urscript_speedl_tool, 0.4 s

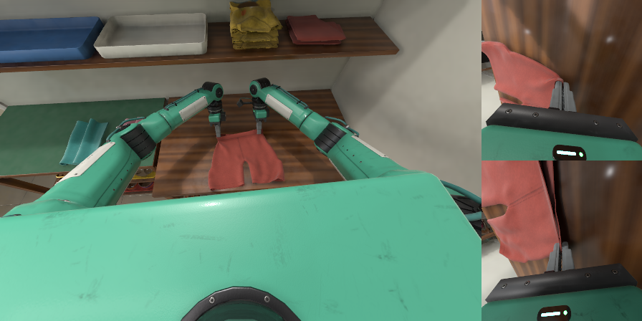R 92 667 500, 4 91 -42, -10 42 90, 4. L -111 668 479, 4 91 -42, 1 42 91, 2. Base. Camera 1466, 0 90 45, 100 0 0

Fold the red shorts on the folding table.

speedl(in_tool([0.001, 0.049, 0.011, 0.12, 0.00, 0.00]), a=5) # right
rq_move(241) # right
speedl(in_tool([0.003, 0.043, 0.010, 0.13, -0.03, 0.00]), a=5) # left
rq_move(255) # left
set_base([0.000, 0.000, 0.000])
